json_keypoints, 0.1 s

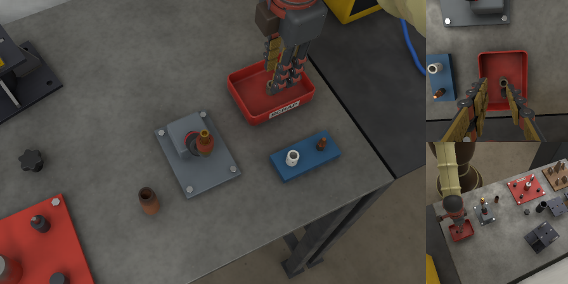R 780 48 92, 1 0 -100, 95 31 1, 31. Camera 366 206 714, 43 -5 -90, -14 -99 -1
{"arm": {"points": [779.8, 47.6, 211.6, 756.0, 40.1, 91.4, 804.9, 55.9, 91.7]}}

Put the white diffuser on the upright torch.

{"arm": {"points": [734.8, 45.3, 218.9, 710.3, 37.8, 98.9, 759.3, 53.5, 99.0]}}
